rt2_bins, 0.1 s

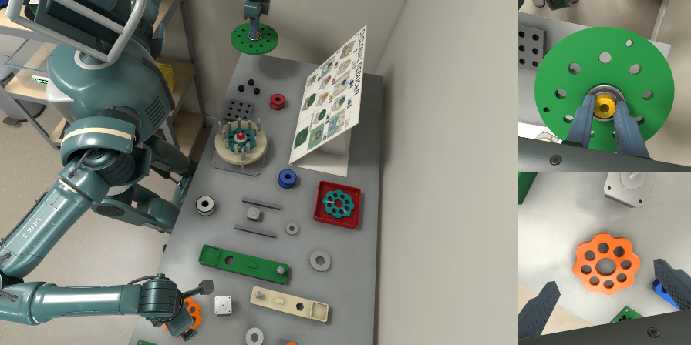R 175 -517 61, 0 0 -100, 54 -84 0, 110. L 416 333 205, 0 0 -100, 33 94 -1, 23. Base. Camera 330 -622 883, 7 50 -86, 100 -8 3

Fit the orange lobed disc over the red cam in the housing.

0 128 128 124 128 128 128 0 128 128 128 128 128 128 222 128 128 128
